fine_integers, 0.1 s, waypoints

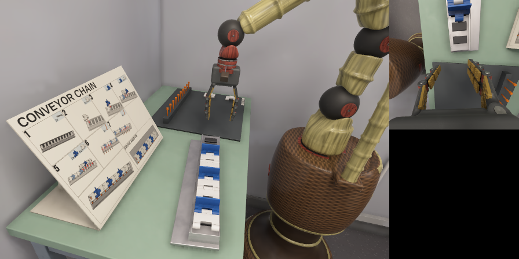R 439 163 115, 0 1 -100, 98 19 0, 76. Camera 310 915 485, 24 -83 -51, -95 -32 6
43922,16318,11450,-19929,-24200,-100,7592

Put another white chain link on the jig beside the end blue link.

44916,3989,11450,-19533,-24560,137,7593
